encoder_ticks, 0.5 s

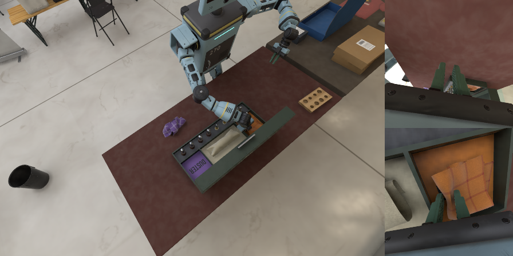R joints 81 24 -84 53 -87 67 -155, 590 -170 838, 0 32 -95, 1 95 32, 22. L joints 74 83 -74 120 107 -63 -61, 345 316 970, 0 -50 -87, 100 0 0, 16. Torso joints 494. Base. Camera 887 -754 2036, -40 21 -89, 60 79 -9
2973,2316,1089,2645,1060,2807,279,22,2886,2995,1203,3415,3260,1329,1350,16,494,0,0,2048

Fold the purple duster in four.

3004,2336,1071,2696,1036,2834,328,25,2886,2995,1203,3414,3260,1329,1350,16,494,0,0,2048
